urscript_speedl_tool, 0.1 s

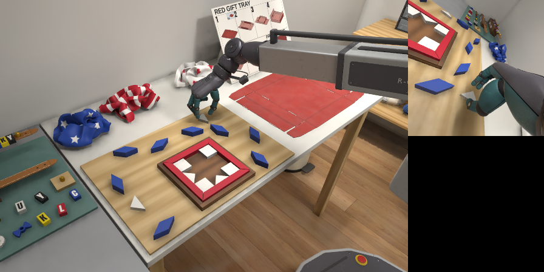R 26 647 901, -1 100 -2, -93 -1 -36, 33, tips 15 23 122, 24 71 123, 6 72 123, -9 32 78, -18 32 70. Base. Camera 1492, 3 64 77, 100 -4 0

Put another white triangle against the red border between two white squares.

speedl(in_tool([-0.009, 0.002, 0.007, -0.02, 0.01, 0.03]), a=5)
rq_move(165)
set_thumb([0.000, 0.000, 0.000])
set_index([0.000, 0.000, 0.000])
set_middle([0.000, 0.000, 0.000])
set_ring([0.000, 0.000, 0.000])
set_little([0.000, 0.000, 0.000])
set_base([0.000, 0.000, 0.00])
